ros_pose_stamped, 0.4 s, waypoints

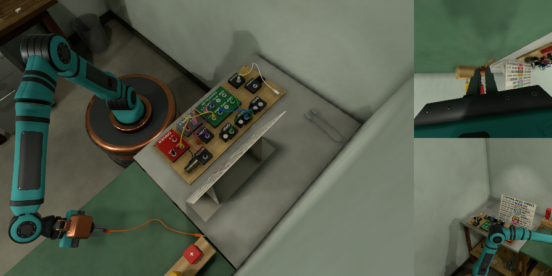R 749 -286 103, 41 63 -66, -84 55 0, 11. Camera 1059 23 1019, -39 18 -90, 55 84 -7
pose: {position: {x: 0.7487, y: -0.2857, z: 0.1035}, orientation: {x: -0.435, y: 0.802, z: 0.195, w: 0.360}}
gripper: {position: 0.0108}

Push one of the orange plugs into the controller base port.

pose: {position: {x: 0.6870, y: -0.3975, z: 0.0484}, orientation: {x: -0.426, y: 0.803, z: 0.195, w: 0.369}}
gripper: {position: 0.0000}
